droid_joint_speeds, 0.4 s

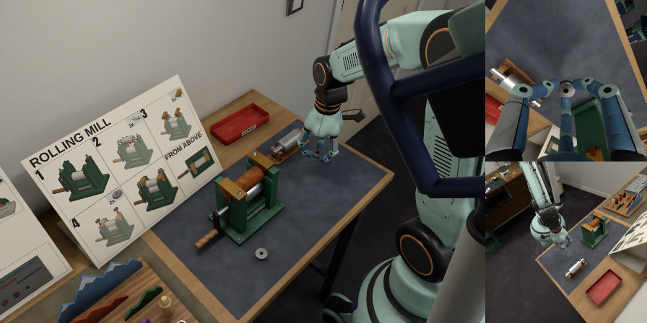R joints 29 1 124 7 47 -136, 300 -169 107, 0 0 -100, -21 98 0, 24, tips 0 -20 147, 17 10 146, -17 9 146. Torso joints 241. Base. Camera 47 519 820, 40 -56 -73, -81 -59 0

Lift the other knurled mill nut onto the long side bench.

[-0.03, 0.36, 0.16, 0.06, -0.51, -0.03, 0.94, 0.000, 0.000, 0.000, 0.000, 0.000, 0.000, 0.000, 0.000, 0.000, 0.000, 0.000, 0.000, 0.000]
